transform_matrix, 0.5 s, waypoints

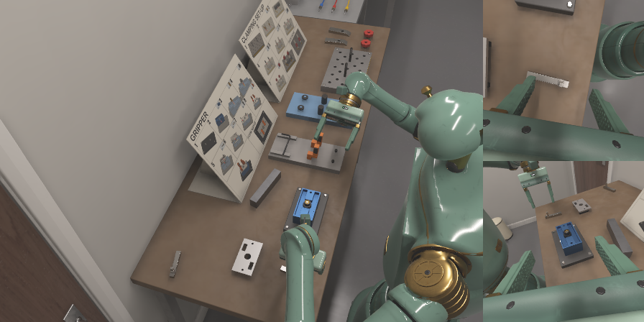R 369 -234 176, 17 91 -38, 98 -18 1, 90. L 355 146 83, -2 -27 -96, -100 8 0, 80. Base. Camera 244 732 1219, 27 -59 -76, -94 -33 -7
right matrix: 0.061 0.984 0.166 0.369 0.373 -0.177 0.911 -0.234 0.926 0.006 -0.378 0.176; gripper: 0.090
left matrix: -0.083 -0.996 -0.020 0.355 -0.960 0.085 -0.265 0.146 0.266 -0.003 -0.964 0.083; gripper: 0.080
base: 0.000 0.000 0.000

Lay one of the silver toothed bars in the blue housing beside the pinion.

right matrix: 0.061 0.984 0.166 0.369 0.373 -0.177 0.911 -0.235 0.926 0.006 -0.378 0.176
left matrix: -0.083 -0.996 -0.021 0.355 -0.961 0.086 -0.263 0.146 0.264 -0.002 -0.964 0.074
